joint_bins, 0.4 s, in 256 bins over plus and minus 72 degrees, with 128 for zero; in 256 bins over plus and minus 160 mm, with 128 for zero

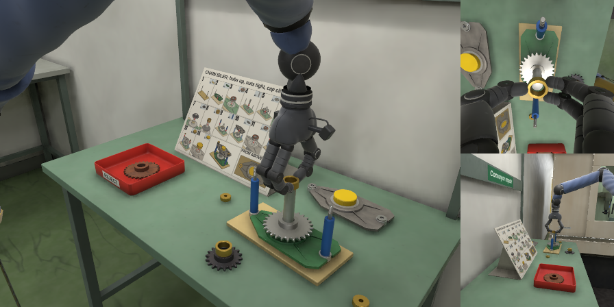R joints 44 132 -62 122 -66 19 -46, 229 -794 150, 0 0 -100, -73 68 0, 26, tips 0 -26 158, 15 23 160, -15 21 160. Torso joints 589. Base. Camera -477 -731 562, 90 8 -44, 9 -100 0

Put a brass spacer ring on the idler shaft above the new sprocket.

128 128 127 128 129 127 128 19 128 128 128 128 128 128 128 128 128 128 128 128 128
